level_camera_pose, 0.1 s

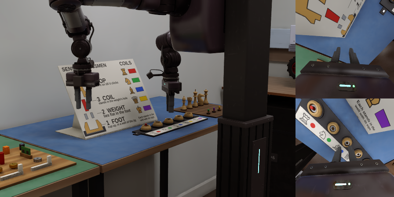R 94 364 1758, 0 100 0, -22 0 98, 22. L -232 303 1519, 1 100 0, 96 0 -29, 28. Base. Camera 429, 0 18 98, 100 0 0
R524591690500600500478500598022 L442576630501600500596500471028 B500500500

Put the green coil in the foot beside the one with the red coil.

R533591699500600500478500598022 L442576630500600500596500471028
